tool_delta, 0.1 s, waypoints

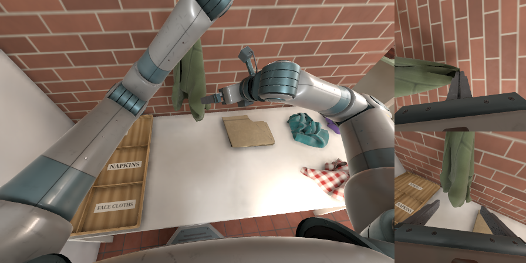R 85 336 450, -34 64 69, 90 0 44, 128. L -32 92 622, -24 20 95, -10 -98 18, 3. Base. Head -7 51. Camera 1571, 0 78 63, 100 0 0

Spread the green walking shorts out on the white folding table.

R501501500500499501500 L503502493529486533499 B501500500
